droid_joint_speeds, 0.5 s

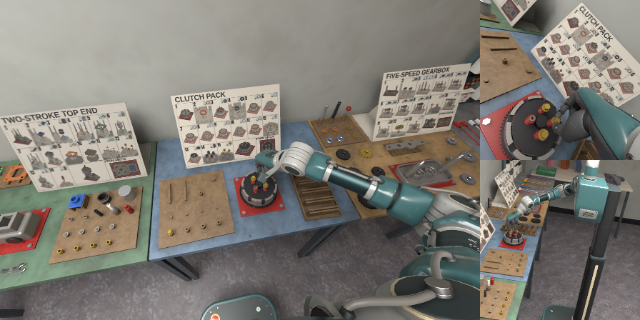R joints 32 56 -56 108 40 -50 29, 506 -178 903, 0 -1 -100, 92 39 0, 1, tips 14 35 124, 17 57 125, 7 45 63, -10 42 57, -22 41 51. Torso joints 814. Base. Head -11 53. Camera 125 -20 1527, 59 -11 -80, -19 -98 0

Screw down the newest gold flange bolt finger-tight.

[-0.22, -0.72, 0.34, -0.02, -1.11, -1.53, 1.65, 1.00, 0.000, 0.000, 0.000, 0.000, 0.000, 0.000, 0.000, 0.000, 0.000, 0.000, 0.002, -0.002, -0.001, 0.002, 0.000, 0.000, 0.000, 0.000, 0.000, 0.00, 0.00]
